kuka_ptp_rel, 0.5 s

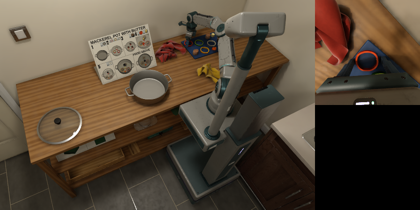R joints 34 72 47 55 -48 69 -39, 717 -183 27, 0 0 -100, 70 -71 0, 82. Torso joints 548. Base. Camera -474 727 1207, 51 -28 -81, -44 -90 3

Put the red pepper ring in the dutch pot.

PTP_REL {A1 0.03, A2 -0.06, A3 -0.03, A4 0.25, A5 0.02, A6 -0.13, A7 0.14}
GRIP(76.5)
